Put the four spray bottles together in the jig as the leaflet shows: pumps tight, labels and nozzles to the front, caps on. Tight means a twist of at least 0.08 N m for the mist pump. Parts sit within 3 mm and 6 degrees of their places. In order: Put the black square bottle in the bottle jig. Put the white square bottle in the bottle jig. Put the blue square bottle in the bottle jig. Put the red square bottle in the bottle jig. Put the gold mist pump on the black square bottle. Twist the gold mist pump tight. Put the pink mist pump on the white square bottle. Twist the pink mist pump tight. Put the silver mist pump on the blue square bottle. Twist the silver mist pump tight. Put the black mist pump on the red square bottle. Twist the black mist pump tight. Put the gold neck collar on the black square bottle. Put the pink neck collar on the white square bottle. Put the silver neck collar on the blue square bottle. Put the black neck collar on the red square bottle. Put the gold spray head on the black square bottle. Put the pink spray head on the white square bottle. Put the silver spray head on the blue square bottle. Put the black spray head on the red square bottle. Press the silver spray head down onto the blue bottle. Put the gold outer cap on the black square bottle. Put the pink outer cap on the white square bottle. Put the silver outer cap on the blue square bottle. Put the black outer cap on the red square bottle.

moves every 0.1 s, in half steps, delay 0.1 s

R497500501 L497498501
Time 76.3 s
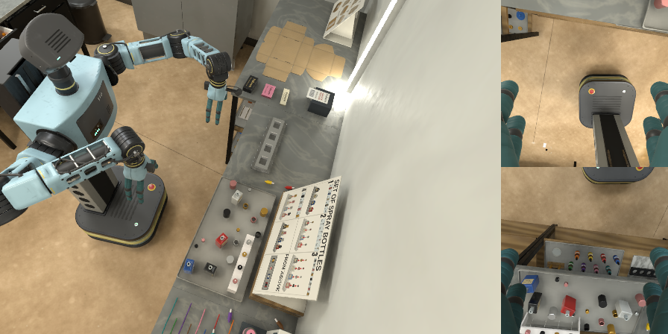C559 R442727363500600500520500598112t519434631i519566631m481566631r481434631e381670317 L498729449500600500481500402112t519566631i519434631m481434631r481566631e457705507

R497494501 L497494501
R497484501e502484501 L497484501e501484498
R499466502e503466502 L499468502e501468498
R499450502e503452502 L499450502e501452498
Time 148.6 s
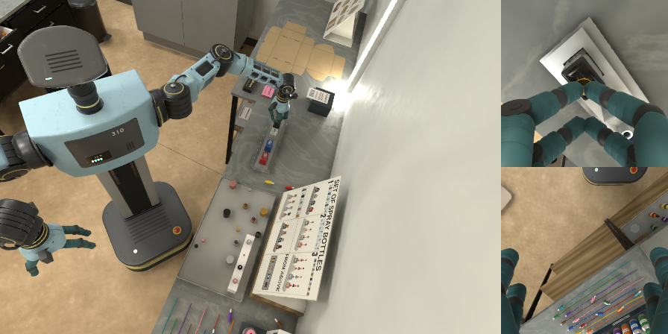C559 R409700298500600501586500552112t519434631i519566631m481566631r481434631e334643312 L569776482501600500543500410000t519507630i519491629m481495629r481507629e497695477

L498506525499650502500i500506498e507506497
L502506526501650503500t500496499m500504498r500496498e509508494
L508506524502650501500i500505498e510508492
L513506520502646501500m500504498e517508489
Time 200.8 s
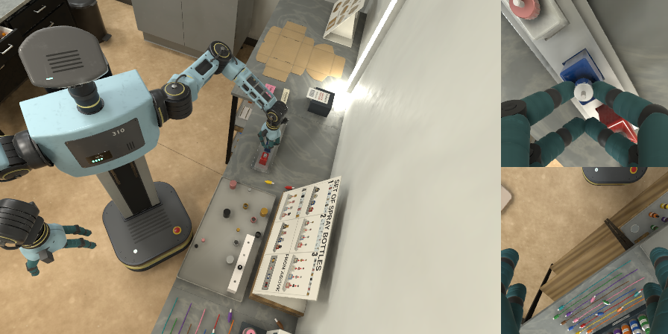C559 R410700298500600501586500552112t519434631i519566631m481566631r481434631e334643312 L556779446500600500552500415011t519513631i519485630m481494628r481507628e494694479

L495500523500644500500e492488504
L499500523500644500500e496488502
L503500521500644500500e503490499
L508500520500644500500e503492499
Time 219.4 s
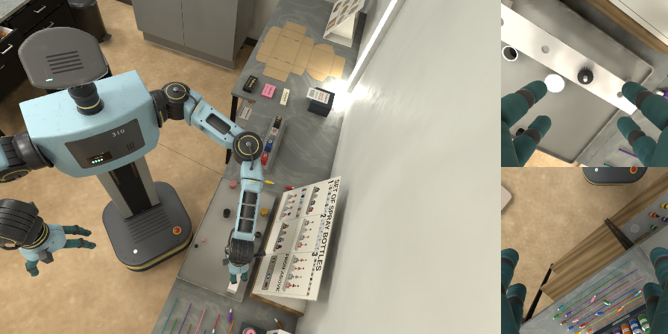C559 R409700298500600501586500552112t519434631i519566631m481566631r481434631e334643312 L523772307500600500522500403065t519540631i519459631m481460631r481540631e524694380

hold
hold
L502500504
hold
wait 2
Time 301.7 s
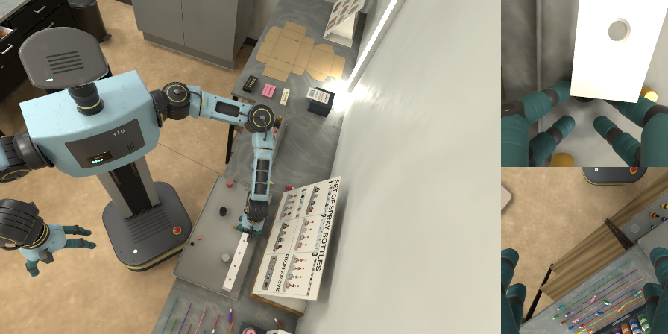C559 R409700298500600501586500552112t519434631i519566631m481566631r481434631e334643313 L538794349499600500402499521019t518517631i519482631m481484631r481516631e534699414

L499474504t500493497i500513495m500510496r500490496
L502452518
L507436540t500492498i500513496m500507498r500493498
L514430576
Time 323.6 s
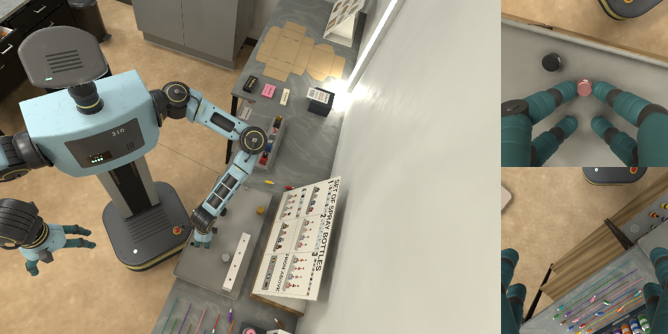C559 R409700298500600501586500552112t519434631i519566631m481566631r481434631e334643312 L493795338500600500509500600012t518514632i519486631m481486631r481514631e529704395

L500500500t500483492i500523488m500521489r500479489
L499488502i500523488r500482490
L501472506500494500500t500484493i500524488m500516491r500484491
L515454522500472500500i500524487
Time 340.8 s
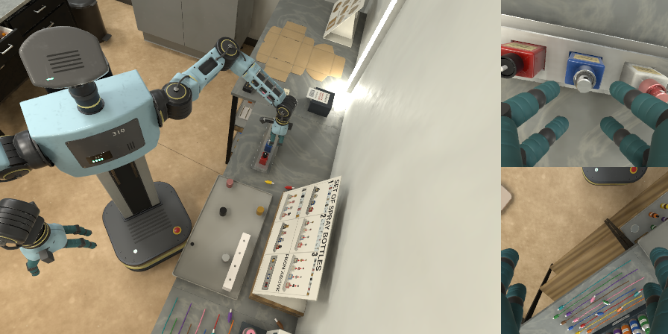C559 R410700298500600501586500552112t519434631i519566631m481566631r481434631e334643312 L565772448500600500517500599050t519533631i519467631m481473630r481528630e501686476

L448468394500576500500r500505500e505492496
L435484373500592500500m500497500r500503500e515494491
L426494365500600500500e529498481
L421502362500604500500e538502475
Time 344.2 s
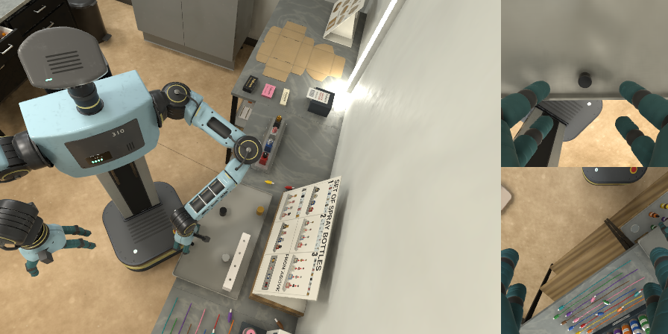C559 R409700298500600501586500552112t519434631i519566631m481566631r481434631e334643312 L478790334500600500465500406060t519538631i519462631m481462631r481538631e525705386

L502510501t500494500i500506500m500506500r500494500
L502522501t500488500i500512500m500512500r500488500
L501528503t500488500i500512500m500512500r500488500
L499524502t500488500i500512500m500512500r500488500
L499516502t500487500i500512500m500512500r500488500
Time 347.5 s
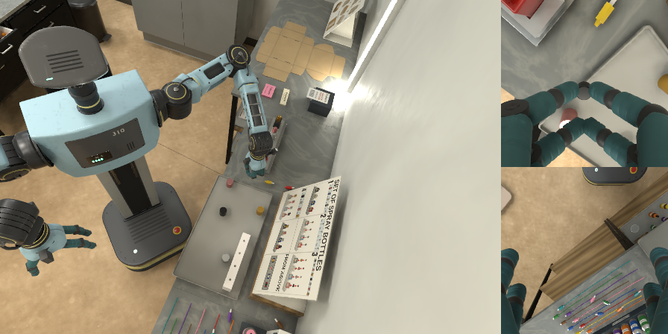C559 R410700298500600501586500552112t519434631i519566631m481566631r481434631e334643312 L540770405499600499545500411007t519511630i519488630m481495628r481505628e509686470

L544498608503472499500e453492531
L528508574503480499500e471502519
L515516543t500488495i499520490m500512494r500488494e487502508
Lt500490496i499518491m500510495r500490495
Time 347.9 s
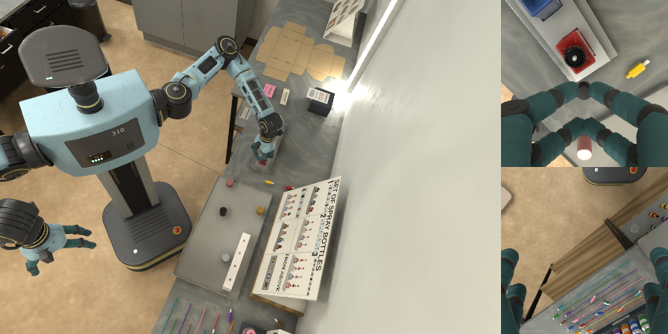C559 R410700298500600501586500552112t519434631i519566631m481566631r481434631e334643312 L548770424499600500560500420007t519511630i519488630m481495628r481505628e501685476

L502508508t500495499i499511496m500503499r500497499
Li499511496
Lt500494498i499510496r500497499
L497498501i499510496
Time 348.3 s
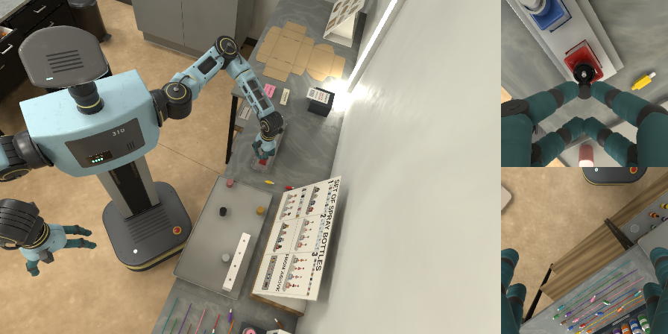C559 R410700298500600501586500552112t519434631i519566631m481566631r481434631e334643312 L549772427500600500561501421009t519512631i519488630m481494629r481506628e500685476

Li499509496m500503498r500498498
Lt500494498i499509497m500502499r500498499
Li499509497
L496498499i499509496
Li499509496
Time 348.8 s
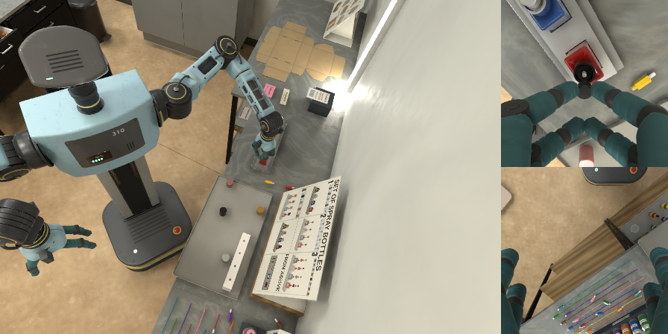C559 R410700298500600501586500552112t519434631i519566631m481566631r481434631e334643312 L549772427500600501561501421009t519512631i519487631m481493628r481507628e500685476

Li499509496
Li498509496
Li498509496
Li498509496
Li498509497
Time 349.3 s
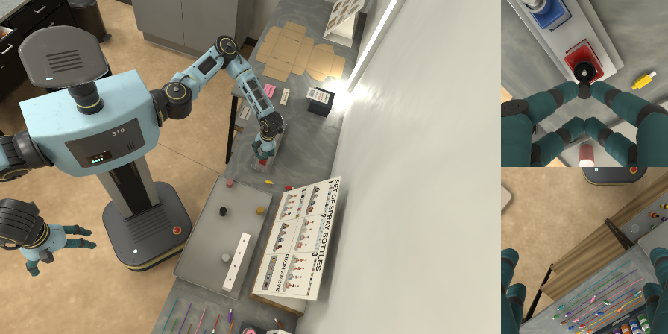C559 R410700298500600501586500552112t519434631i519566631m481566631r481434631e334643312 L549772426500600501561501421009t519512631i519487630m481493628r481507628e500685476

L501500503i498509497
L507504507498500499500i498509497
L511506509i498509496
L509508508i498509496
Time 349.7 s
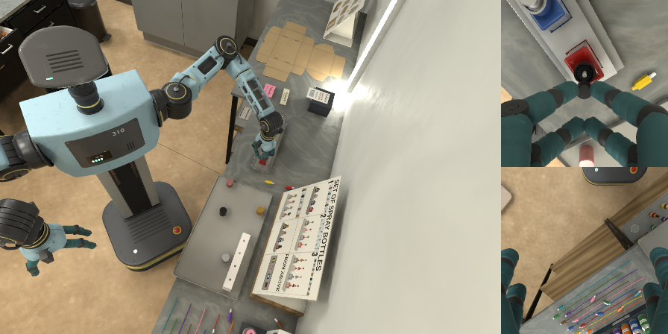C559 R410700298500600501586500552112t519434631i519566631m481566631r481434631e334643312 L549772427500600500561500421009t519512631i519487631m481493628r481507628e500685476

L506506506i498509496
L501506503500498500500i498509496r500498499
L499508502i498509497
L497512501i498509497
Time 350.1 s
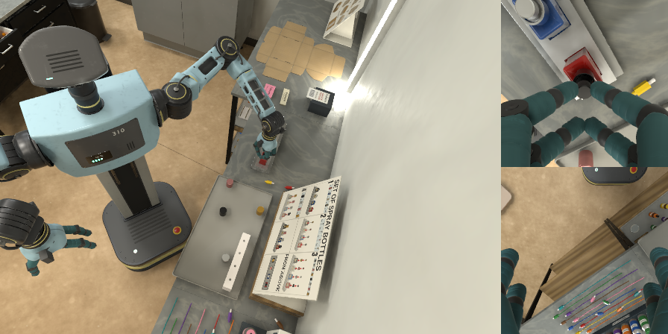C559 R410700298500600501586500552112t519434631i519566631m481566631r481434631e334643312 L551773428500600500561500421009t519512631i519487630m481493628r481507628e501685475

L497514501i498509497
L497516501t500493497i498511495m500504498r500495498
L499516502t500491496i498514494m500507497r500493497
L499514502t500490496i498516493m500509496r500491496
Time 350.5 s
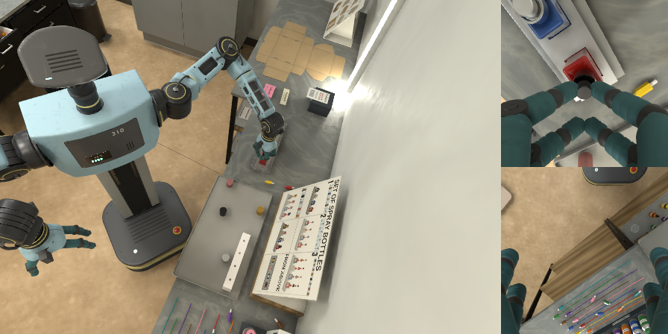C559 R409700298500600501586500552112t519434631i519566631m481566631r481434631e334643312 L551775428500600500562500421008t519512631i519487630m481493628r481507628e502685475

L499508502t500488495i498519491m500512494r500488494
L497502501t500485493i498524488m500516491r500484491
L497500501t500484493i498525487m500517490r500483490
Li498524487
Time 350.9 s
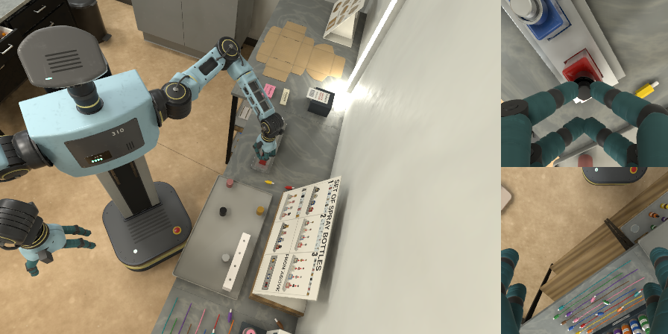C559 R409700298500600501586500552112t519434631i519566631m481566631r481434631e334643312 L551776428501600500562500421007t519511630i519488630m481495628r481505628e502685475

Lt500485493i498524487
L498500499i498524487
Li498524488
Li498524487
Lt500488495i498519491m500513493r500487493
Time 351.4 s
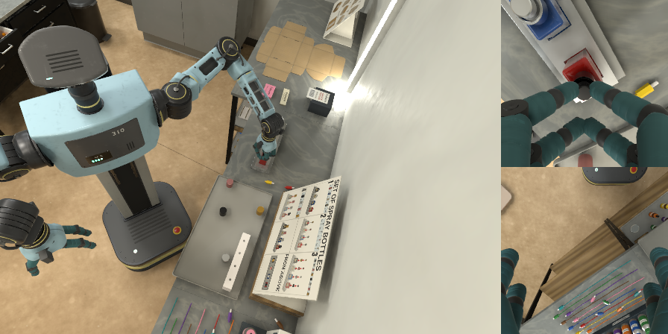C559 R410700298500600501586500552112t519434631i519566631m481566631r481434631e334643312 L551776428500600500562500421007t519511630i519488630m481495628r481505628e502685475

L497500501t500496499i499507498m500504498r500496498
Lt500501500i500499500m500499500r500501500
Lt500503500i500497500m500497500r500503500
L497496501t500505500i500495500m500495500r500505500
L497486501t500518500i500482500m500481502r500519502
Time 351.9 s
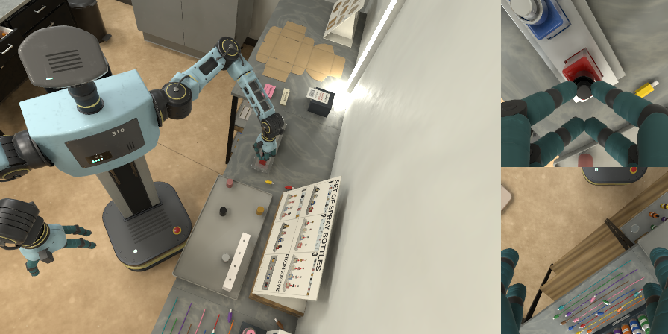C559 R410700298500600501586500552112t519434631i519566631m481566631r481434631e334643312 L551776428500600500562500421011t519513631i519486630m481493628r481507628e502685475

L497474498500496500500t500518500i500482500m500479502r500521502
L498476496500476500500t500512500i500488500m500482502r500517502e491504506
L502484494500450500500r500510501e500508500
L508494491500418500500i500499501e508510496
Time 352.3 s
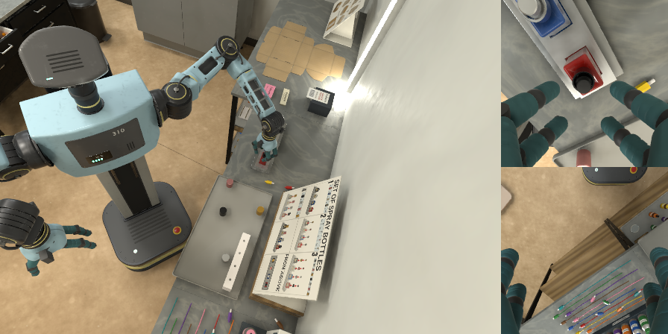C559 R410700298500600501586500552112t519434631i519566631m481566631r481434631e334643312 L551773427500600500565500424045t519531631i519469630m481474630r481526630e501685475

L513498492500396500500e512508493
L516500494500382500500r500502500e513510494
L519498496500376500500m500499500e512510493
L520498499500374500500e510508492
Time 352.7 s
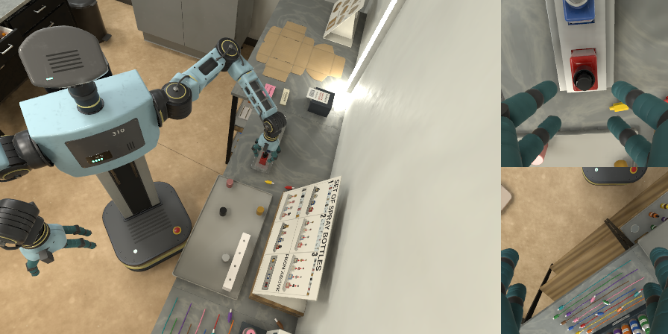C559 R410700298500600501586500552112t519434631i519566631m481566631r481434631e334643312 L553772426500600500595500468047t519531631i519468631m481470631r481530631e502686475

L518498502500374500500e508506496
L517498507500374500500e505506496
L515500510500376500500e504504498
L511498512500390500500e501508498
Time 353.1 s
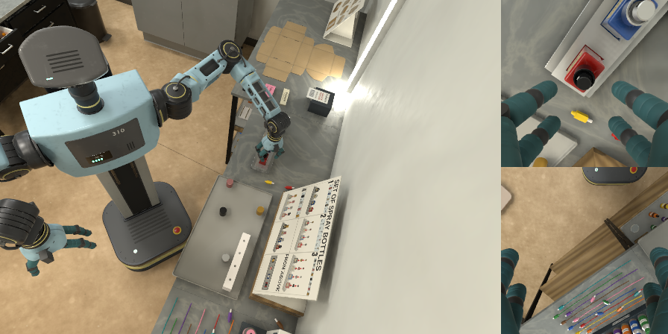C559 R410700298500600501586500552112t519434631i519566631m481566631r481434631e334643312 L556772426500600500592500540047t519531631i519468631m481469631r481531631e504688474

L508498510501410498500
L504498508501442498500
hold
L499498502500490500500
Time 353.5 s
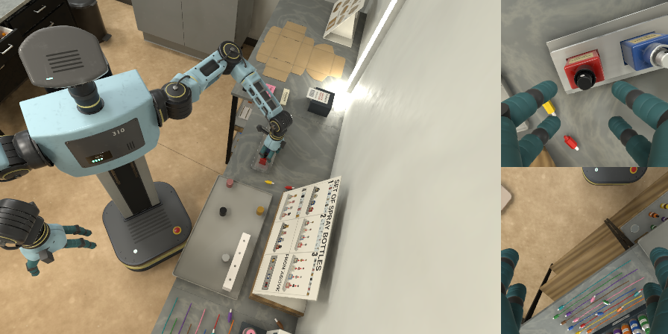C559 R410700298500600501586500552112t519434631i519566631m481566631r481434631e334643312 L558772428500600500557500582047t519531631i519468631m481469631r481531631e504688474

hold
hold
L497492501t500495500i500505499m500505500r500495500
L499486502
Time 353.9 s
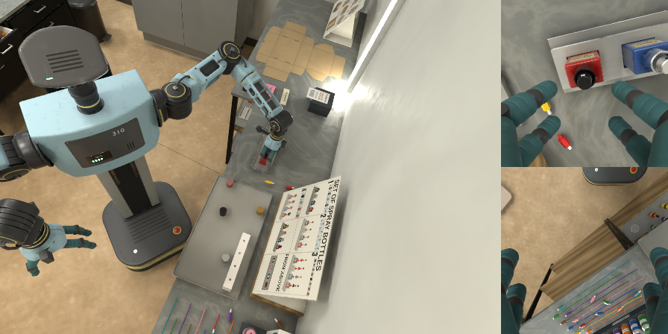C559 R410700298500600501586500552112t519434631i519566631m481566631r481434631e334643312 L558772428500600500553500585047t519531631i519468631m481469631r481531631e504688474

L498482506t500495500i500505500m500505500
L501484513t500495500i500505500m500505500r500495500
L505486525t500495500i500504500m500505500
L510490540t500495500i500505500m500505500r500496500
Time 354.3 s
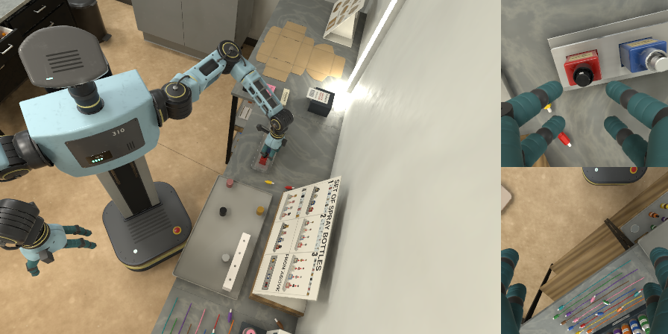C559 R410700298500600501586500552112t519434631i519566631m481566631r481434631e334643312 L559770429500600500553500585035t519525631i519474631m481474631r481526631e503688474

L514494552t500495500i500505500m500505500r500496500
L516496559t500495500m500505500r500496500
L517498561t500495500i500504500m500505500r500496500e485502509
L516500559t500495500i500504500m500505500r500496500e488504507
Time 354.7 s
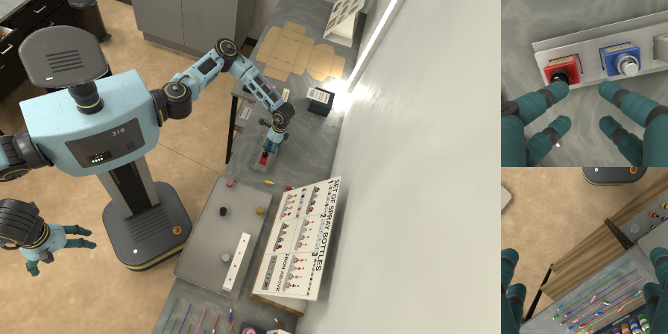C559 R410700298500600501586500552112t519434631i519566631m481566631r481434631e334643312 L561769436500600500553500585024t519519631i519479631m481480631r481522631e501687476

L514504548t500495500i500504500m500505500r500496500e489510505
L510506535t500495500i500504500m500505500r500496500e496506502
L506506523t500495500i500504500m500505500r500496500
L503506514t500495500i500504500m500505500r500496500
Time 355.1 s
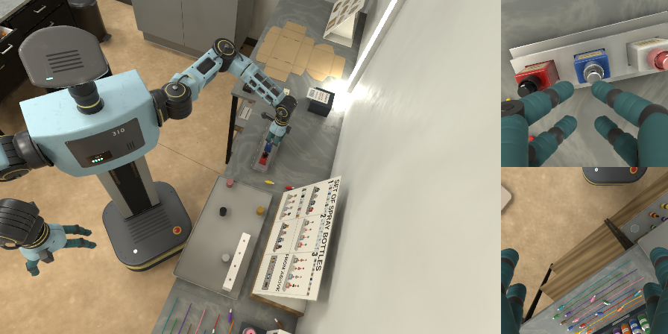C559 R410700298500600501586500552112t519434631i519566631m481566631r481434631e334643312 L564769445500600500553500585013t519513631i519483631m481486631r481517631e499689476

L498506506t500495500i500504500m500505500r500496500
L498508503t500495500i500504500m500505500r500501500
L497508501i500504500m500505500
L497510501i500504500m500504500
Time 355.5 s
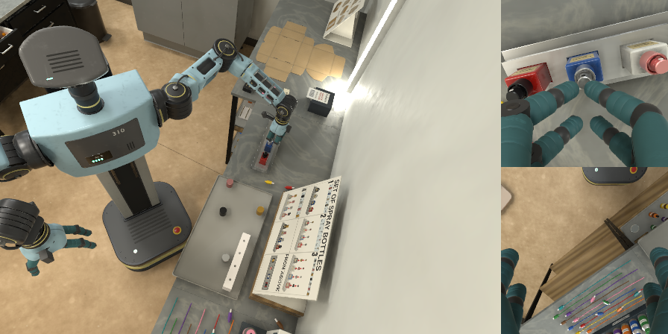C559 R410700298500600501586500552112t519434631i519566631m481566631r481434631e334643312 L564771446500600500553500585002t519507631i519488631m481492631r481513631e499689476

L497510501i500504500m500503500
L497510501i500505500
L498512499i500505500
L498512499t500494497i500508496m500507496r500492497
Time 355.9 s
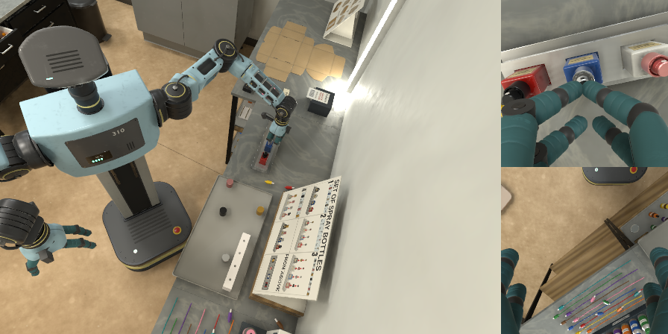C559 R410700298500600501586500552112t519434631i519566631m481566631r481434631e334643312 L564772447500600500553500585000t519506631i519491631m481496631r481516631e500689476

Lt499493497i500509496m500509496r500491497
Lt499492497i500510495m500509496r500491497
L500504500t500491496i500510495m500508496r500492497
L500498500i500512494m500509495r500491496
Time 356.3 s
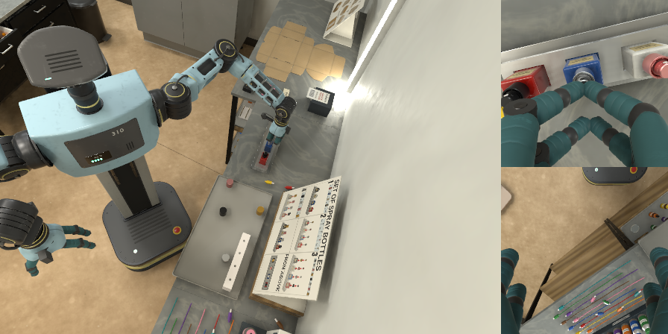C559 R409700298500600501586500552112t519434631i519566631m481566631r481434631e334643312 L564773447500600500553500585000t519506631i519493631m481499629r481512630e500689476

L498490499t500490496i500513494m500510495r500490496
L498484499t500489495i500514493m500511494r500488495
L498484499i500516492m500512493r500487495
L497488501t500488494i500517491m500513492r500486494
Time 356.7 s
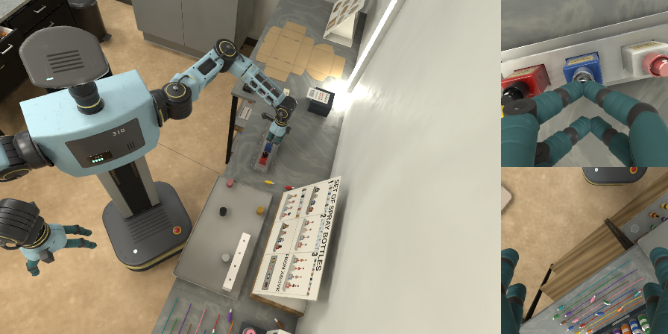C559 R410700298500600501586500552112t519434631i519566631m481566631r481434631e334643312 L564772446500600500553500585000t519505631i519492631m481500629r481511629e500689476

Lt500488493i500518490m500514491r500485493
L497496501t500487493i500520489m500515491r500484492
Lt500486492i500521488m500516490r500483492
Lt500485492i500522487m500517489r500482491
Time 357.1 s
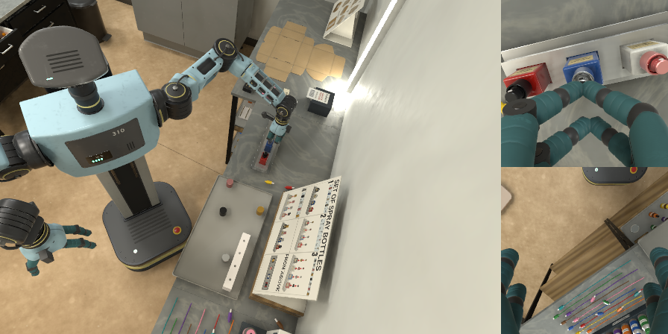C559 R410700298500600501586500552112t519434631i519566631m481566631r481434631e334643312 L564771446500600500553500585000t519505631i519492631m481500629r481511629e500688476

L497492498t500490494i500517490m500512492r500486493
L496482495t500510501i500496499m500489502r500505501
L494472480500498500500t500529502i500471501m500463503r500527502
L491466451500496500500t500540501i500461501m500460503r500535502e504498498
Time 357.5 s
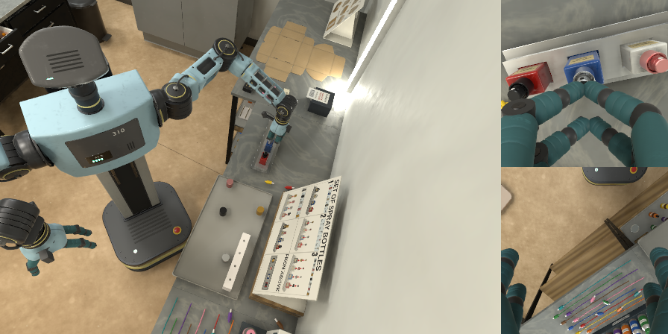C559 R410700298500600501586500552112t519434631i519566631m481566631r481434631e334643312 L564769446500600500553500585001t519509631i519492630m481496630r481513630e499688476

L486470416500494500500m500464500e519500489
L482480385500490500500e537504477
L479494364500490500500e551502466
L478508351498488499500e565506452
